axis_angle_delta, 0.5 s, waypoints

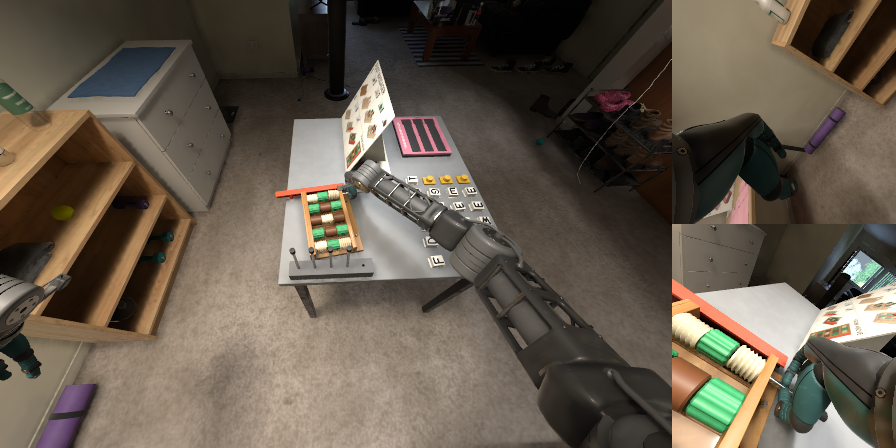R 743 -273 20, 0 3 -100, 99 -16 0, 0, tips 17 35 107, 19 54 108, 7 45 65, -10 42 58. L 427 545 185, -47 16 -87, -28 -96 -2, 21, tips 15 -21 124, 15 -72 125, 7 -44 74, -10 -41 66. Base. Head -20 57. Camera 225 -24 694, 51 -19 -84, -35 -94 0

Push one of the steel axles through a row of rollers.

right position: 0.0 0.0 0.0; gripper: 1.2; thumb: 0.1 -0.7 0.0; index: -0.1 1.1 0.0; middle: 0.0 -0.1 0.8; ring: 0.0 -0.1 0.6
left position: 0.0 0.0 0.0; gripper: 2.1; thumb: 0.0 0.0 0.0; index: 0.0 0.0 0.0; middle: 0.0 0.0 0.0; ring: 0.0 0.0 0.0
head: 0.1 0.0
